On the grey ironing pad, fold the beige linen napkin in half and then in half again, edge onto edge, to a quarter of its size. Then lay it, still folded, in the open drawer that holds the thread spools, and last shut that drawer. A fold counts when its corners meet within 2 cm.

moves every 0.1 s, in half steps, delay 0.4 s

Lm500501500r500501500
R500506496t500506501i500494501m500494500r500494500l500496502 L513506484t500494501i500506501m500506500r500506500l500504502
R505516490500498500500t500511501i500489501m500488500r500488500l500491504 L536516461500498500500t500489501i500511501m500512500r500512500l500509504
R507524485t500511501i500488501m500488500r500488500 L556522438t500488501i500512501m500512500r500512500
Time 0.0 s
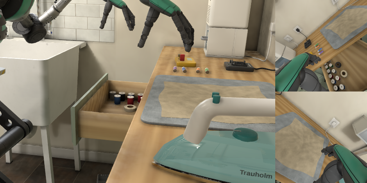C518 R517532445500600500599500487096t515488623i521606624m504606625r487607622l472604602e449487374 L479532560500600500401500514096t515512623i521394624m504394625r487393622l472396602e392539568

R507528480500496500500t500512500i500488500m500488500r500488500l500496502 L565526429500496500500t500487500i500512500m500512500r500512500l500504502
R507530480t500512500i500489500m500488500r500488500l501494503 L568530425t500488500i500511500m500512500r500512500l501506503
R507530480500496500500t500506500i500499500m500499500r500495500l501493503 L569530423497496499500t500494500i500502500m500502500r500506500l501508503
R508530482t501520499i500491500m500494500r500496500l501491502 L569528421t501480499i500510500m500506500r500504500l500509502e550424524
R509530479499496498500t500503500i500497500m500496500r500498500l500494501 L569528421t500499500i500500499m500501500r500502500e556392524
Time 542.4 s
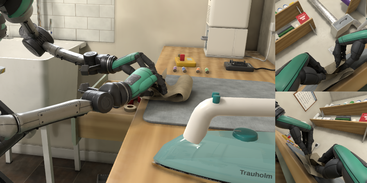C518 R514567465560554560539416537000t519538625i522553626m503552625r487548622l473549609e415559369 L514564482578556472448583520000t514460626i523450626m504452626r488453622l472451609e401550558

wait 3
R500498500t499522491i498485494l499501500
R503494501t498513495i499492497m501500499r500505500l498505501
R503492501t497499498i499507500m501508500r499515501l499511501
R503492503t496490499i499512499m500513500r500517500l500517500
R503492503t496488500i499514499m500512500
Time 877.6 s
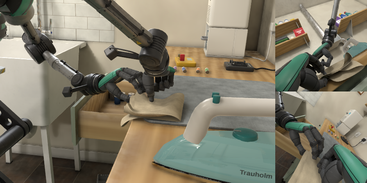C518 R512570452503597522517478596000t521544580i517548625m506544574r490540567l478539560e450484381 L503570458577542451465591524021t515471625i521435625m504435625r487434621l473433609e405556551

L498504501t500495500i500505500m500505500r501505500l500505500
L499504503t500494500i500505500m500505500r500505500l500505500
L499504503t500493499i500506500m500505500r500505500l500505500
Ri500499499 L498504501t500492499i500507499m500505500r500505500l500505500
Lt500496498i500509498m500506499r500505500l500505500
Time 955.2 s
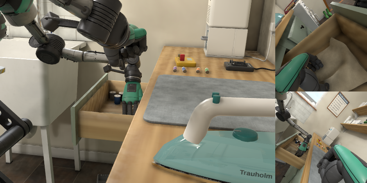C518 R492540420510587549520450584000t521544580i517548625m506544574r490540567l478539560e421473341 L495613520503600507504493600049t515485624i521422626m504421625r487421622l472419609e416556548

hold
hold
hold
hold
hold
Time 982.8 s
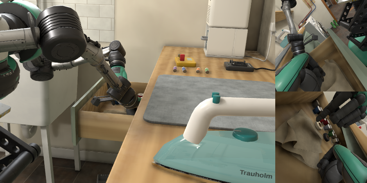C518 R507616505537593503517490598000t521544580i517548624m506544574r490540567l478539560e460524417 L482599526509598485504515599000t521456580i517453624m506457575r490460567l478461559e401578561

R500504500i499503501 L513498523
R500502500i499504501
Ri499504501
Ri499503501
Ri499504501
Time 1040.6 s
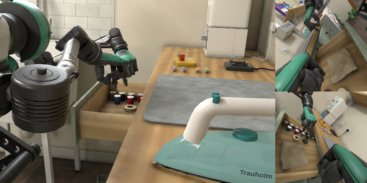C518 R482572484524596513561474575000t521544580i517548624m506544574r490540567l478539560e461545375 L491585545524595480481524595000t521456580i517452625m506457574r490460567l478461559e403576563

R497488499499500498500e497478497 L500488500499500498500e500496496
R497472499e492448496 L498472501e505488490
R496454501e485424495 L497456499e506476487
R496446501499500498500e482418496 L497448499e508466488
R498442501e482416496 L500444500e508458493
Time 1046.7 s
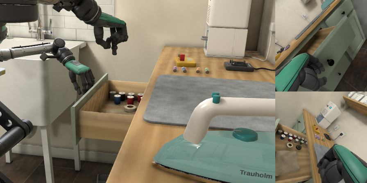C518 R482545484523596513562475574000t521544580i517548624m506544574r490540567l478539560e450502374 L446600556521597489419523554015t515468624i521438625m504438625r488438622l472435609e353558524

L555498492493494488500r499497500e521506516
L555500492492492486500e527516503
L555498492492492486500r500497501e530522495
L553498493493494488500r500496501
L554498490495494487500
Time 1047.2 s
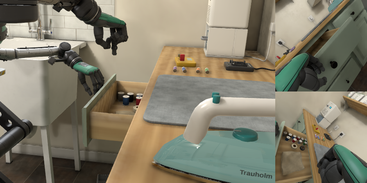C518 R482545484523596513562475574000t521544580i517548624m506544574r490540567l478539560e450502374 L457600554530594486419533549015t515468624i521438625m504438625r488439621l472435609e355556531

L554498490495494487500r499496501
L554500490495494487500r499495502
L553500493495494487500
L555498492493494488500e532516499
L554498490493494488500e527508509
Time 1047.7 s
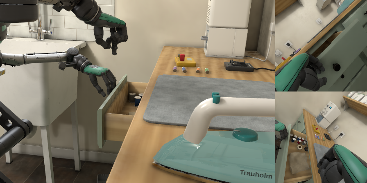C518 R482545484523596513562475574000t521544580i517548624m506544574r490540567l478539560e450502374 L473599552543588482422547541015t515468624i521438625m504438625r488439621l472435609e362561531

L555498492492494486500e529510504
L553500493494492485500e536514493
L554500490495492487500e539518485
L554500490495494487500
L552500491493494488500r500497500
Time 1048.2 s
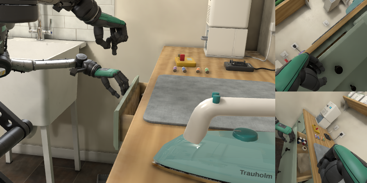C518 R482545484523596513562475574000t521544580i517548624m506544574r490540567l478539560e450502373 L487599549554582479425558534015t515468624i521438625m504438625r487437622l472435609e371566530

L548500492494494489500e538510492
L538500494496496491500m500498501e527504503
L528500496497498493500e517500506
L516500496499498496500m500497501
Lr500499500
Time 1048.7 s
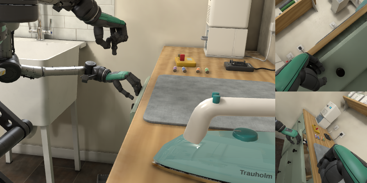C518 R482545484523596513562475574000t521544580i517548624m506544574r490540567l478539560e450502374 L501598547565573478432568526015t515468624i521438625m504439625r487436622l472435609e381570527

hold
Lr500501500
hold
L504500499r500502500
Lm500497500
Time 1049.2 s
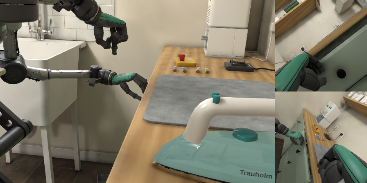C518 R482545484523596513562475574000t521544580i517548624m506544574r490540567l478539560e450502374 L508598547569569479435572522015t515468624i521438625m504439625r487435622l472435609e386571527

L506500498
L506500498
L506498500
L506498500
L508498499m500496502
hold
L506500498
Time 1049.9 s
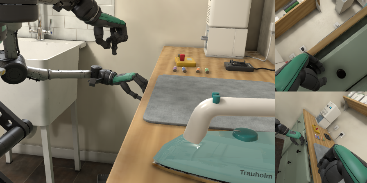C518 R482545484523596513562475574000t521544580i517548624m506544574r490540567l478539560e450502374 L509598546569569479435572522015t515468624i521438625m504438624r488437622l472435609e386571527

L506500498
L506500500
L506500500
L506500500m499497501
L506500500
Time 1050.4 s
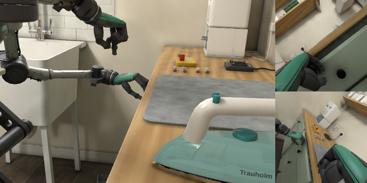C518 R482545484523596513562475574000t521544580i517548624m506544574r490540567l478539560e450502374 L510598546569569478435572522015t515468624i521438625m504438625r488437622l472435609e387571527

L506500500
L506500500
L506500500
L506500500m500498500
L506500500
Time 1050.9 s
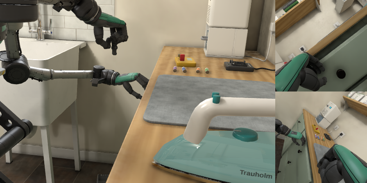C518 R482545484523596513562475574000t521544580i517548624m506544574r490540567l478539560e450502374 L511598546569569478435572522016t515468624i521438625m504437626r488437622l472435609e388571528

L506500500
L506500500m500498501
L506500500
L506500500
L508502499
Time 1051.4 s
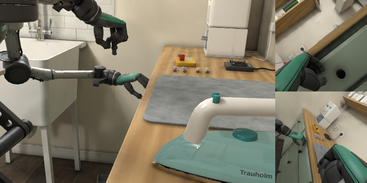C518 R482545484523596513562475574000t521544580i517548624m506544574r490540567l478539560e450502374 L512598546569569479435572523016t515468624i521438625m504438625r488437622l472435609e389571528

L508502499
L500502500m500495502
Lm500494502
hold
Lm499495502
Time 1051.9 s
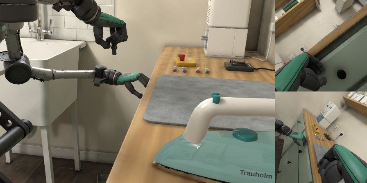C518 R482544484523596513562475574000t521544580i517548624m506544574r490540567l478539560e450502374 L513598546569569479435573523014t515468624i521438625m504440624r488438622l472435609e390571528

Lm499494502
hold
L496500501t500504500i500495500m499490501r500496500l500496500
L478498504t500510500i500490500m500483501r500490500l500490500
L458492507t500515500i500485500m500478500r500486500l500487500
L441486509t500517500i500483500m500481498r500485500l501487500
L436480511t500518500i500483500m500487499r500483500l501486500e441488503
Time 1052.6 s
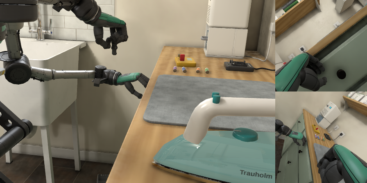C518 R482545483523596513562475574000t521544580i517548624m506544574r490540567l478539560e450502373 L513598546569569479435572523015t515469624i521438625m504438625r488437622l472435609e390571528

L436472511t500514500i500487500r500486500l501488499e435478516
L440468512e438476517
L444466510l500496499e445478508
L449468511e450480504
L454472509e455476511
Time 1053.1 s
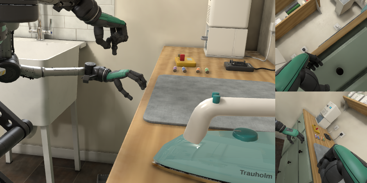C518 R482545484523596513562475574000t521544580i517548624m506544574r490540567l478539560e450502374 L500595548569569479435572522064t515492625i522414625m504411625r487414622l473413610e380570527

L466480506e463476514
L482488504e480484510
Le495494504
L500500500
hold
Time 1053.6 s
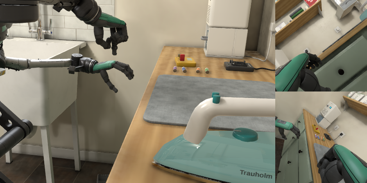C518 R482545484523596513562475574000t521544580i517548624m506544574r490540567l478539560e450502374 L487587550569569479434572522073t515497624i522410625m504409625r487409622l473409608e365563530

Rt500500501i500502501
Rt499499513i499514504m500500508r500499502
Rt497486535i500531505m499509529r500497518l501498510
Rt495459541i501542501m498536546r498519546l499506534
Rt495448526i504538497m498559538r497553551l495535547
Rt498462508i502523497m499551519r498566531l494563530
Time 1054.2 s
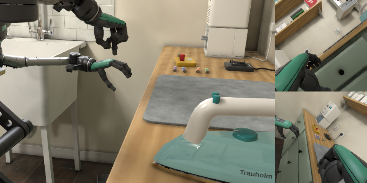C518 R482545484523596513562475574000t521544582i517550625m506544575r490540567l478539560e450502374 L486586550569569478435572522073t515497624i522410625m504409625r487409622l473409608e363561531

Rt499481499i503516496m500525502l496556506
Rt500492498m500509499r500520498l498530493
Rr500506499l500510495
hold
Ri500501500r500501500
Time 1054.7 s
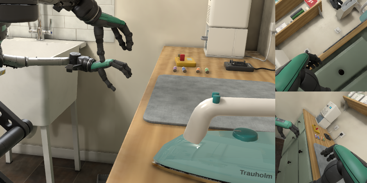C518 R482545484523596513562475574092t515493624i519599626m504601626r487595623l473586609e450502374 L486586550569569478435572522073t515497624i522410625m504409625r487409622l473409608e363561531

Rl500501500
hold
hold
hold
hold
hold
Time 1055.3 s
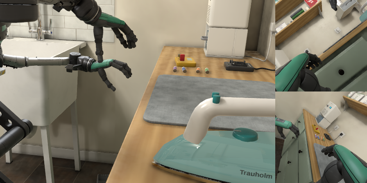C518 R482545484523596513562475574096t515487623i521606624m504606625r487607622l472605602e450502374 L486586550569569478435572522073t515497624i522410625m504409625r487409622l473409608e363561531

hold
hold
hold
hold
hold
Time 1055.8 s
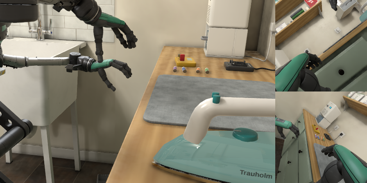C518 R482545484523596513562475574096t515487623i521606624m504606625r487607622l472605602e450502374 L486586550569569478435572522073t515497624i522410625m504409625r487409622l473409608e363561531

hold
hold
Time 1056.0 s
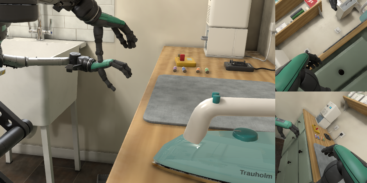C518 R482545484523596513562475574096t515487623i521606624m504606625r487607622l472605602e450502374 L486586550569569478435572522073t515497624i522410625m504409625r487409622l473409608e363561531

hold
hold
hold
hold
hold
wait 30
done
